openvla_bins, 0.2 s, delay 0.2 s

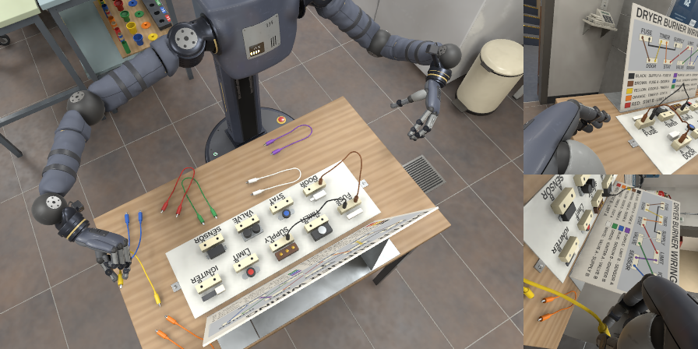R -343 242 957, 19 96 19, 98 -20 5, 1, tips 15 35 124, 16 58 126, 6 44 69, -9 41 61, -21 40 55. L 421 -164 1182, -74 52 43, -27 -81 53, 96, tips 15 12 123, 21 -106 124, 4 -106 125, -13 -107 122, -28 -104 102. Camera 1131, -4 -46 -89

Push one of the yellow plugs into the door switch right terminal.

128 125 125 128 128 128 0 128 128 128 128 128 128 128 128 128 128 128 128 128 128 128 128 128 128 128 128 128 255 128 128 128 128 128 128 128 128 128 128 128 128 128 128 128
